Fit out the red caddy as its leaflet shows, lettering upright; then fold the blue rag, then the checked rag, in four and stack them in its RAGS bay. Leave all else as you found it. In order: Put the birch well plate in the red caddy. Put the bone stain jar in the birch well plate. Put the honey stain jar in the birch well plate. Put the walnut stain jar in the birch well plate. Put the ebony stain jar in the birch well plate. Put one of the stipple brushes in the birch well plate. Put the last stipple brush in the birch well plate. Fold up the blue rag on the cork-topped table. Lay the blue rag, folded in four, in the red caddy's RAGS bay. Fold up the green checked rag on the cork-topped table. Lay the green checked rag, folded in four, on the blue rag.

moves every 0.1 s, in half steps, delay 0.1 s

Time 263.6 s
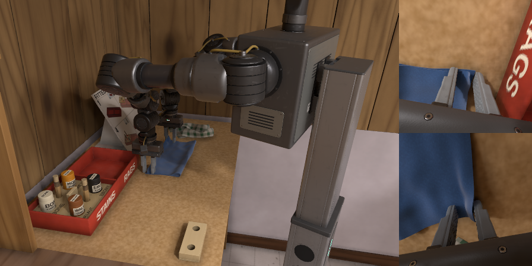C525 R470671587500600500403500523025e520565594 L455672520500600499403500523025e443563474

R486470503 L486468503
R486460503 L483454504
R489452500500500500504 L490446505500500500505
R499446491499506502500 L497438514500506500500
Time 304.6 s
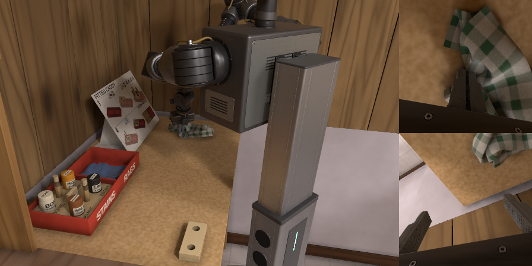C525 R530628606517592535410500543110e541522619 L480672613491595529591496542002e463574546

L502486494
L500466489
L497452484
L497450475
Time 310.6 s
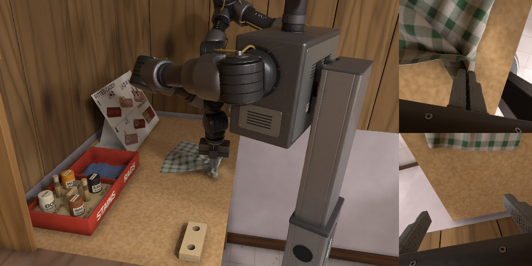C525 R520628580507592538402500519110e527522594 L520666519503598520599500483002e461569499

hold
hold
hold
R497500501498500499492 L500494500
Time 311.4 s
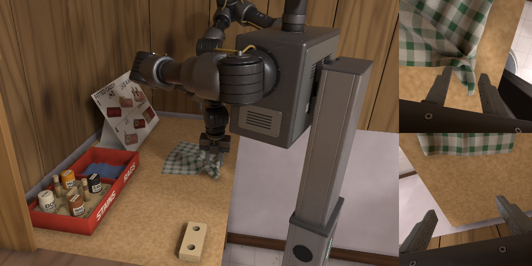C525 R515629582507595530403500522089e530522599 L518659519503598520599500483040e461566499

R427510530466516511500 L411432520500504500500
R428508526466514511493 L400442522503508499515
R440506522473512509500e529520530 L385450527503512499500e435446407
R458504516480510507500e517512517 L379458531504518500510e442456405
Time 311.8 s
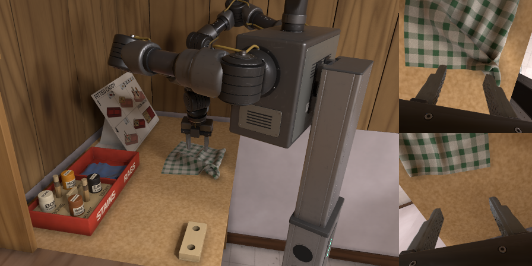C525 R500631588502600507406500533070e541528610 L499645523504598521598500480055e449551487

R478502509e509508510 L378462535504520500500e453464416
L388468530504518500505e466474432
L412474524504514500500
L437482519503510499500
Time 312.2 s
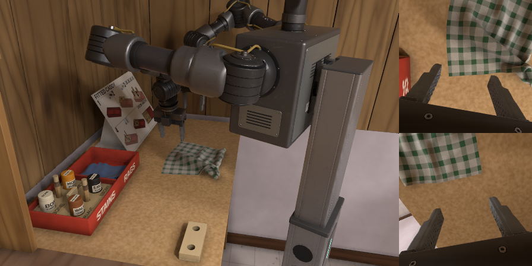C525 R496631589500600500407500536070e543529613 L475638529508597523594500467070e439544470

L466490511
L490496505502502501500
hold
hold
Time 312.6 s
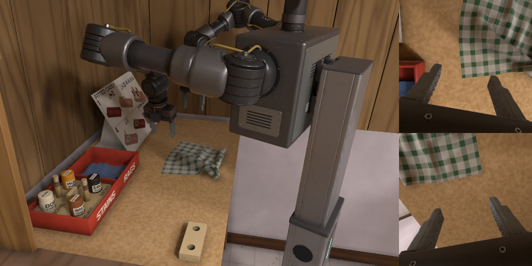C525 R496631590500600500407500536070e543529613 L469636531509597523593500464070e437542466

hold
R491526496500496500493 L503526493493496502491
R479556492500492500481 L503552486486492503478
R467584490500490500500 L503578480478488507500
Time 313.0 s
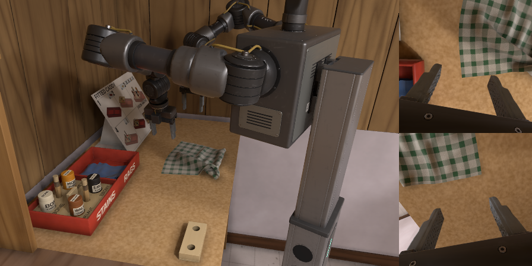C525 R495634589500600501406500535066e542531612 L470639530508598521594500465070e437543467

R461594490500488500480 L502588477476484508473
R462600488500486500500 L505590476476484508500
R464596488499486502500 L506584479478486507500
R474584490499490502500e476576478 L504570484485492505500
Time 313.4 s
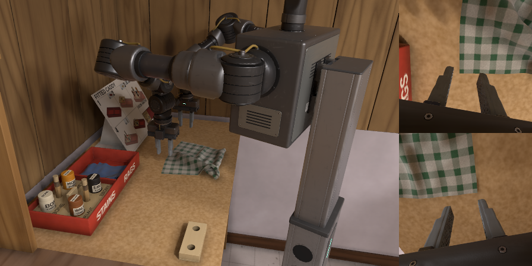C525 R487654587501600500403501526038e533545608 L470657526502600505597500475036e442553477

R485570494 L503560493
R493556497502498501500 L503548499
R498546499502498501503 L501538498
R501536498 L500528500
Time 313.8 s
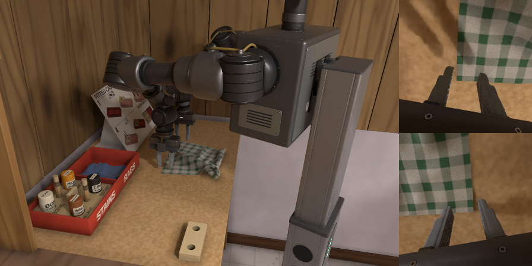C525 R484668586501600500403501522038e529558603 L471669525500600500597500478036e446563482

R502526501 L500522500
R500518500499500502495 L502516501
R500512500 L500512500
hold
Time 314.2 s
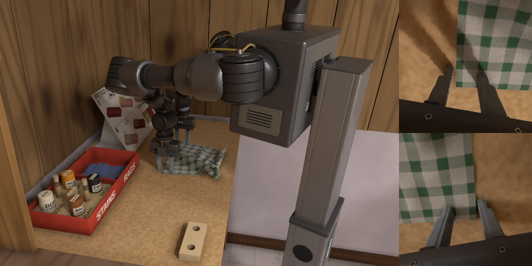C525 R485673586500600500402500522036e528563602 L471673525500600500597500478036e446567482

R500508500500500500490 L500508500500500500489
L503508499
R503506499500500500490 L507508498500500500478
R504506500500500500490 L504508500
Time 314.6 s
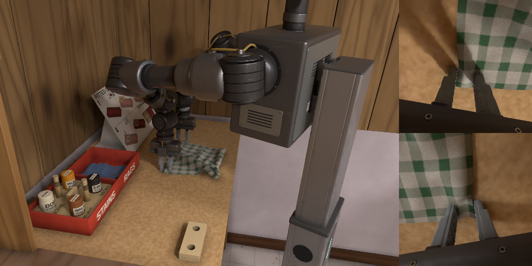C525 R485673586500600500402500522020e528563602 L471673524500600500597500478018e447567482

R504508500499500502492 L503508499499500502493
R507506498499500502492 L505508498
R507506498500500500495 L505508498500500500495
R509508499500500500495 L507508498
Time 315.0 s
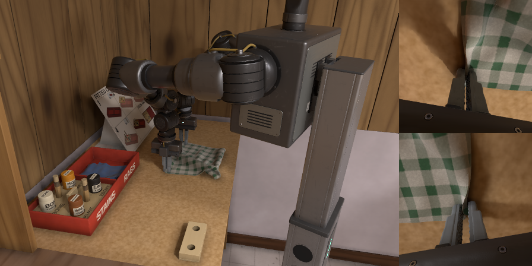C525 R486673585500600500402500522009e529563603 L473673524500600500597500478002e447567482

R507508498 L507508498
L507508498500500500500
hold
hold
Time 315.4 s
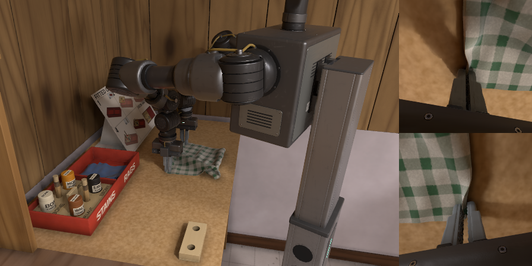C525 R487673585499600501402499522008e530563604 L473673524500600500597501478002e447567483

hold
R502478501 L501480498
R497446501 L498448499e489454496
R489414502e502432507 L491416501e484430492
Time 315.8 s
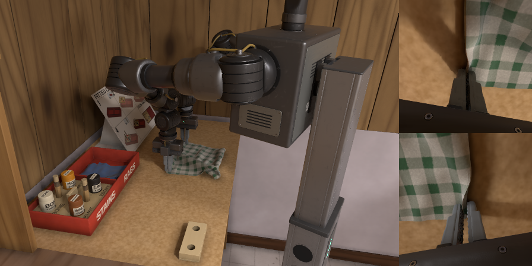C525 R487670585500600500402500522008e530562604 L473670524500600500597500478002e447566482

R487400500 L489400500e486420491
R483394500 L485396499500498500500
R478396500499498497500 L481396499
R473400503 L476400502498498499500
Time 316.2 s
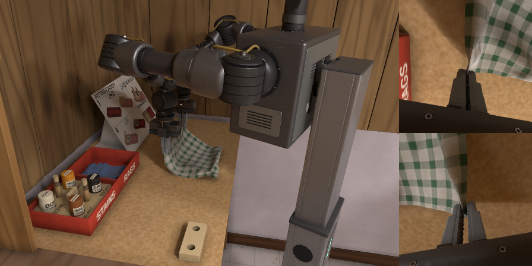C525 R484650585499600500402499522008e531547606 L471650524500600501598501478002e444551480

R468400505500498500500 L473400503498498499500
R471400504500498500500 L473400503
R469398503500498500500e496432477 L474398501500498500500
R469400503500498500500e492432469 L474400501
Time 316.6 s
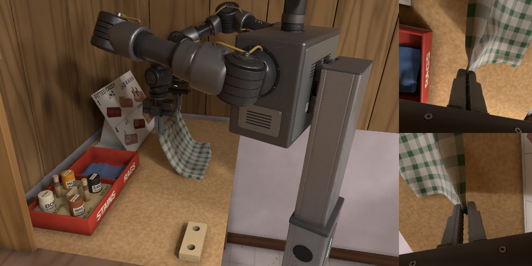C525 R478629586500600500402500520008e531534604 L465629525500600500598500479002e442535475

R467400502 L472400500500498500500
R464402504500498500500 L470400501500496500500e514422473
R464402506 L469402503e526412478
R466404506500496500500 L469402503498498499500e529418481
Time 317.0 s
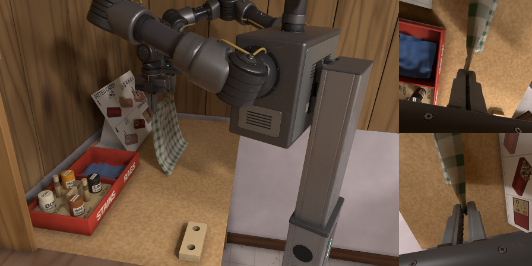C525 R471608587500600500402500519008e530521597 L459608525500600501598500482002e444520469

R466404506 L470404501498498499500e525432479
R471420504 L475420499e521450484
R476442502 L479442499500498500500e521460491
R487470501 L487468500e515474495
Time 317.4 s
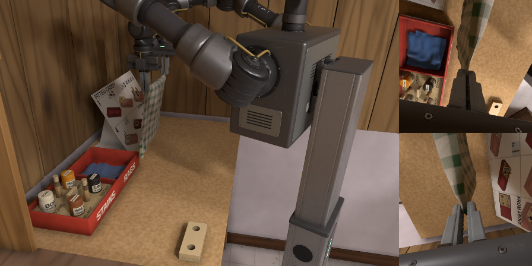C525 R464590588500600500402500518008e527511588 L454590525500600500598500483002e449506465

R495488502
hold
R501502503500498500500
hold
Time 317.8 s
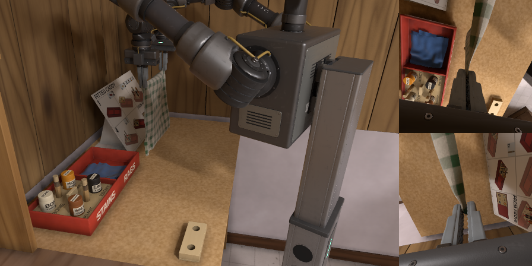C525 R463587588500600500402500517008e526509585 L453587525500600500599500483002e451502464

hold
hold
L500500500
hold
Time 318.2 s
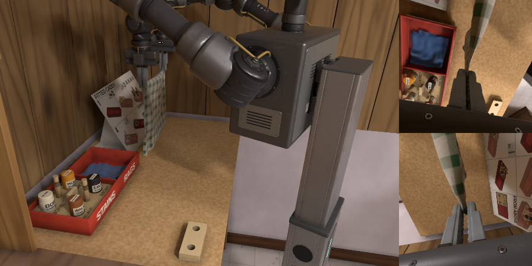C525 R463587588500600500401500517008e526509585 L453587525500600500599500483002e451502464

hold
hold
hold
hold
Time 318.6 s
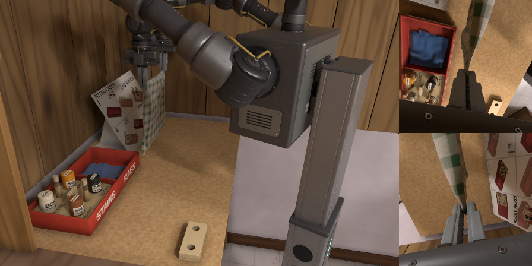C525 R463588588500600500401500517008e526509585 L453587525500600500599500483002e451502464

hold
hold
hold
hold
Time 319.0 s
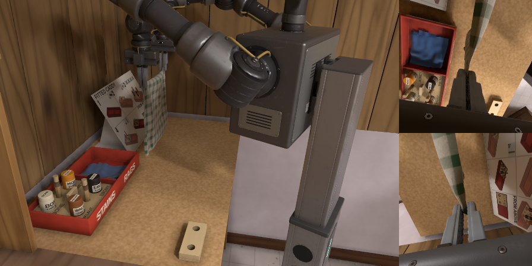C525 R463588588500600500401500517008e526509585 L453587525500600500599500483002e451502464

hold
hold
hold
hold
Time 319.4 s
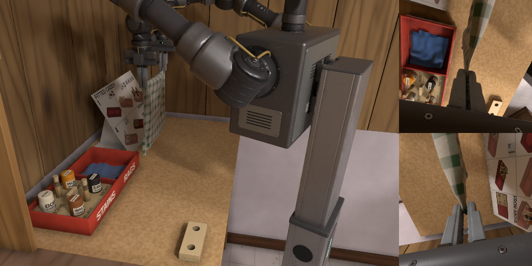C525 R463587588500600500401500517008e526509585 L453587525500600500599500483002e451502464

hold
hold
hold
hold
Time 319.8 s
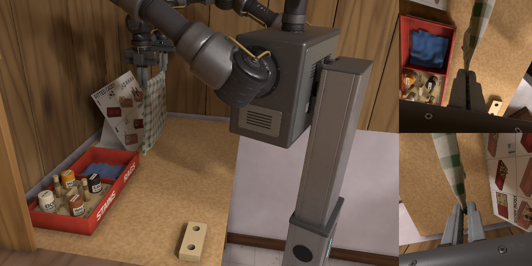C525 R463588588500600500401500517008e526509585 L453587525500600500599500483002e451502464

hold
hold
hold
hold
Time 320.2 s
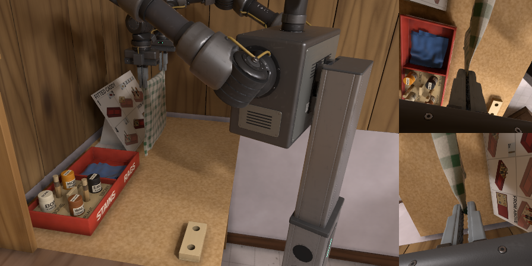C525 R463587588500600500401500517008e526509585 L453587525500600500599500483002e451502464

hold
hold
hold
hold
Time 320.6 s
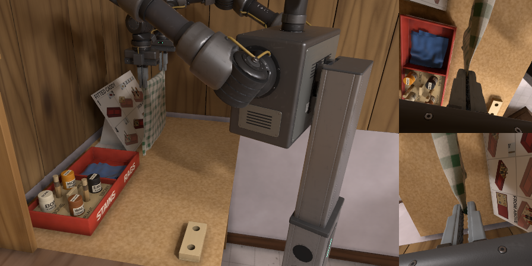C525 R463587588500600500401500517008e526509585 L453587525500600500599500483002e451502464

hold
hold
hold
hold
hold
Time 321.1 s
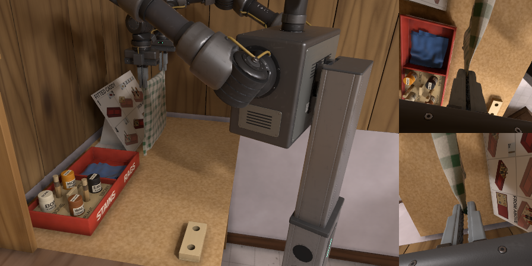C525 R463587588500600500401500517008e526509585 L453587525500600500599500483002e451502464

hold
R497524501 L497524501
R496550500 L495550502
R496568500 L495568502
